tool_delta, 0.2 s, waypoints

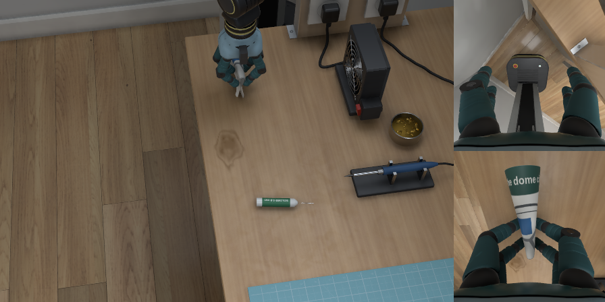R 16 1069 893, 0 100 0, 99 0 13, 10, tips 18 -15 130, 19 12 129, -19 10 129, -19 -11 129. L 425 1020 1218, 0 100 0, -60 0 -80, 112, tips 19 66 131, 19 -66 131, -19 -66 131, -19 66 131. Camera 1121, -1 83 55, 100 1 0

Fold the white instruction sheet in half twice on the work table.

R500501494500500500496t500502500i500497500m500498500r500502500 L500500500500500500500
